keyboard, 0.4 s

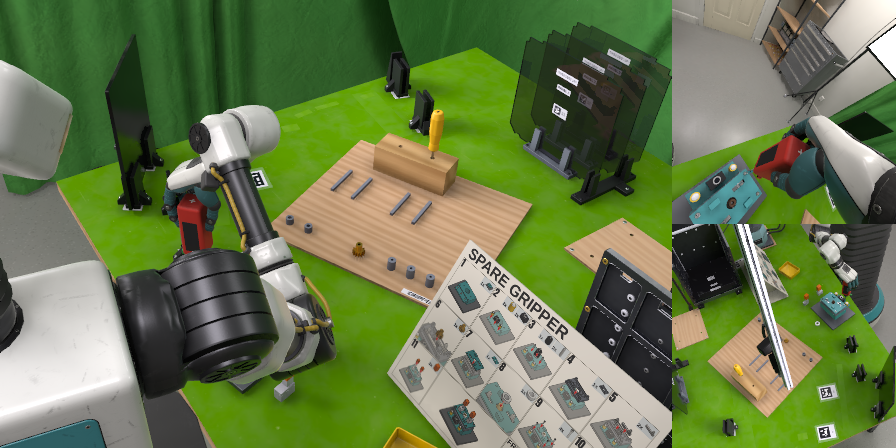R -212 808 926, 0 100 -1, -95 1 32, 36, tips 14 22 124, 21 72 126, 4 74 126, -12 62 121, -28 67 109. Base. Camera 1088, 2 66 75, 100 -3 0

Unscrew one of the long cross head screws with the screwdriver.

> d1 f3 w1 x15
